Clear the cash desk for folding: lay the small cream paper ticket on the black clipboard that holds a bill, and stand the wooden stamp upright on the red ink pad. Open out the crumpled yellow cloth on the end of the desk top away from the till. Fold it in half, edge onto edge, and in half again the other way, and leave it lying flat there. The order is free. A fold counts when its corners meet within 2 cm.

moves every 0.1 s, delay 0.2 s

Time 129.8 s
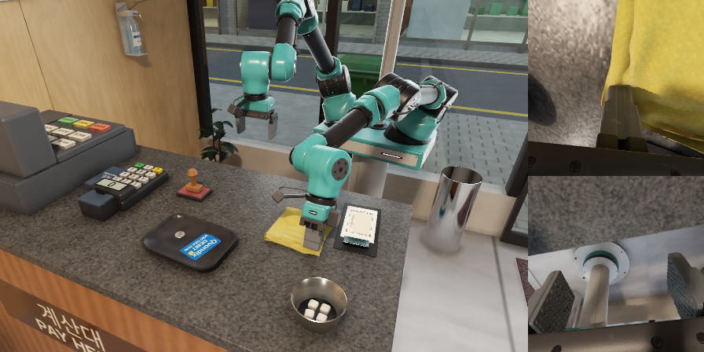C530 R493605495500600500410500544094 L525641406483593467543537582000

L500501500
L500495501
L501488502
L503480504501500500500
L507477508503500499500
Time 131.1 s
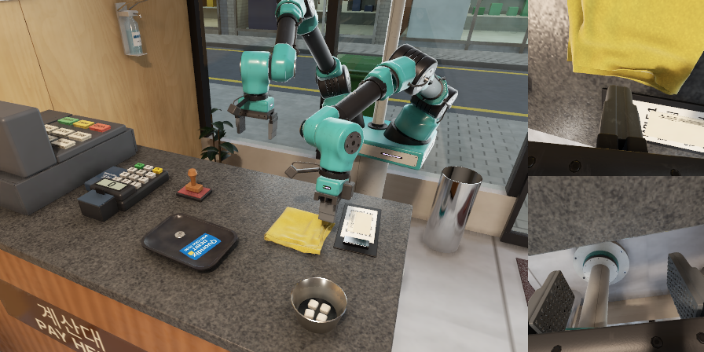C530 R493605495500600500410500544094 L536629418491598482545521587000

hold
L504500496501500500540
L510500493501500500540
L517499488502500499540
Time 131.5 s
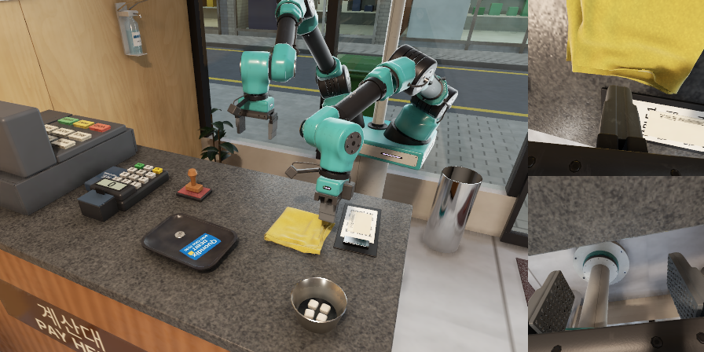C530 R493605495500600500410500544094 L536629418491598482545520587000

L521498485504500498540
L524499483505500498540
L524498482504500498540
L524498482504500498540
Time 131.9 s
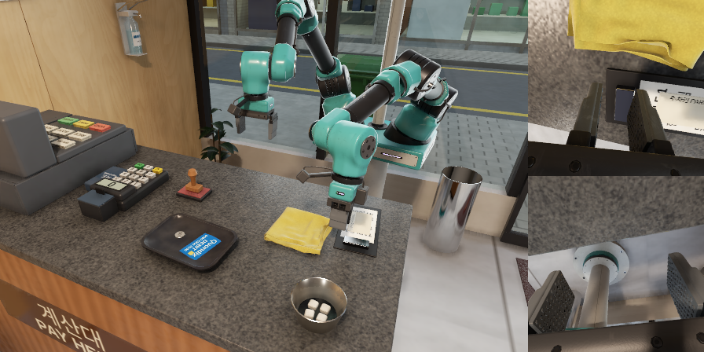C530 R493605495500600500410500544094 L543629412493599487546515588033

L522499484504500498540
L518499487503499498539
L512500491502499498500
L507500495501500499500
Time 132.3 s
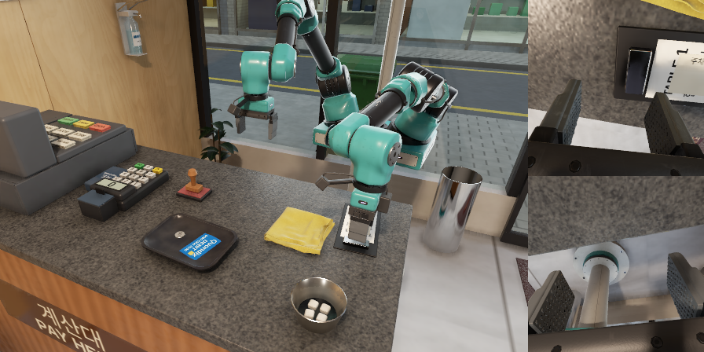C530 R493605495500600500410500544094 L553628405495600492546509588069

hold
hold
hold
hold
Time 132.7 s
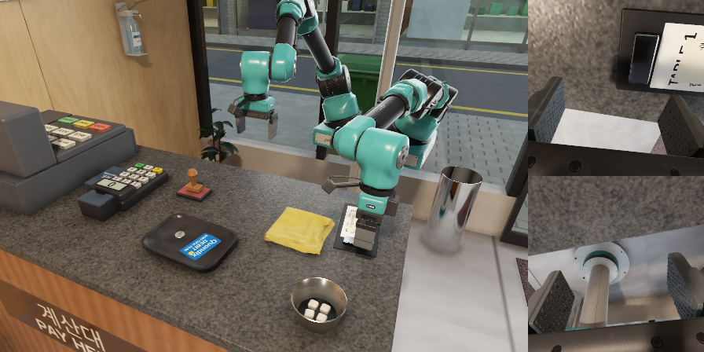C530 R493605495500600500410500544094 L556628403497600494546507589094

hold
L500500501
hold
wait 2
L504494503
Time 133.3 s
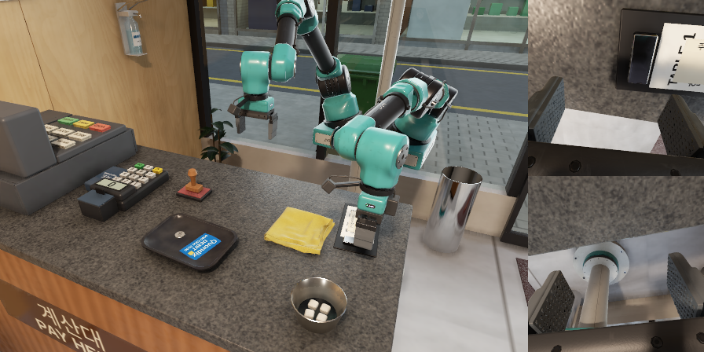C530 R493605495500600500410500544094 L556628403497600494546507589094

L509487508
L516477515500499500500
L522472521501497500500
L529470528501493500500
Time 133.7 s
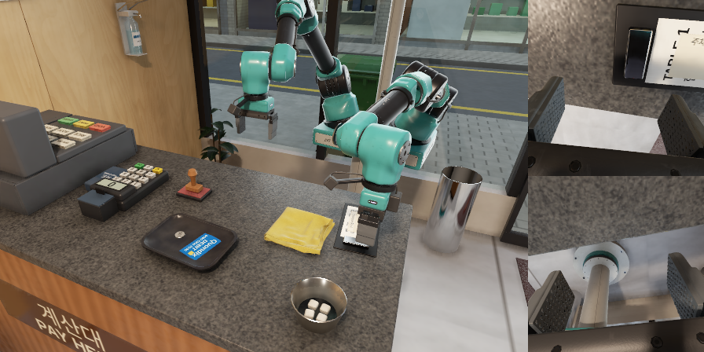C530 R493605495500600500410500544094 L558625405497600494546507589094

L532475533502489500500
L535477537503486499500
L536480538503484499500
L535482537503484499500
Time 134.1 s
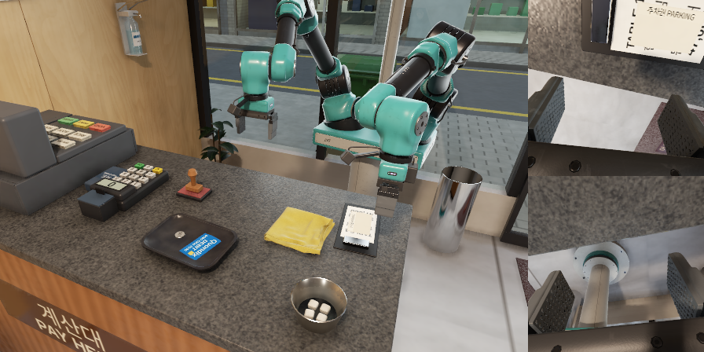C530 R493605495500600500410500544094 L569614416497600495537506593094

L533483535503485499500
L525487527503488499500
L517491518502492500500
L508496508
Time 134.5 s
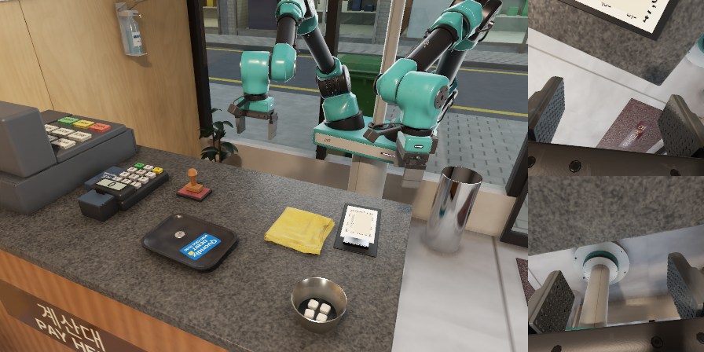C530 R493605495500600500410500544094 L584606432499600498514502599094

L502498502501499500500
hold
L500501499
hold
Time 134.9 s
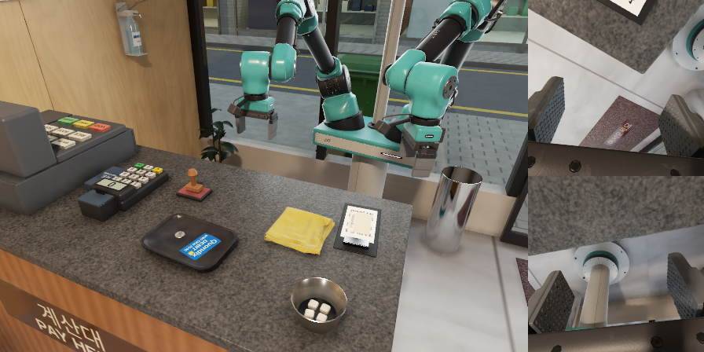C530 R493605495500600500410500544094 L589603437499600500507501600094

hold
hold
L500500499
hold
hold
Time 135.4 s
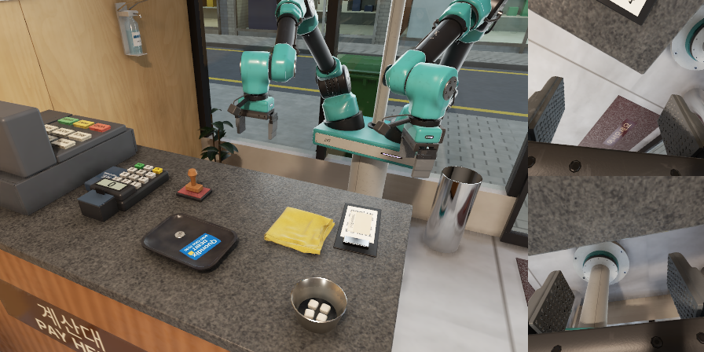C530 R493605495500600500410500544094 L589603437499600500507500600094

hold
hold
hold
hold
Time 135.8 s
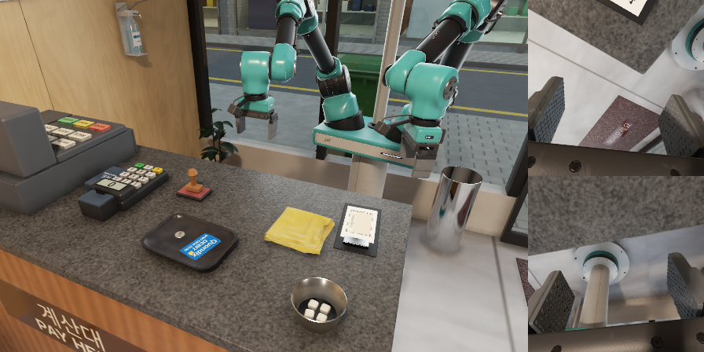C530 R493605495500600500410500544094 L589603437499600500507500600094

hold
hold
hold
hold
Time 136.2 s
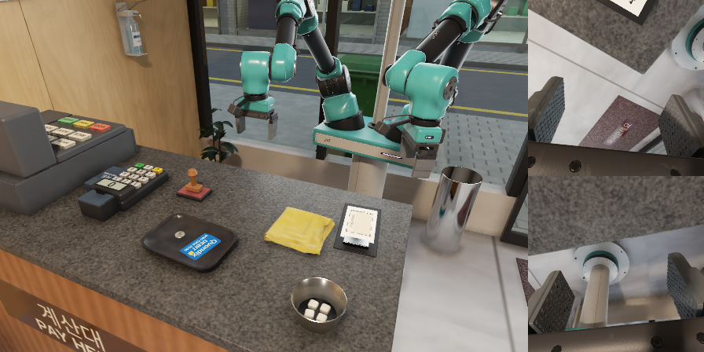C530 R493605495500600500410500544094 L589603437499600500507500600094

done
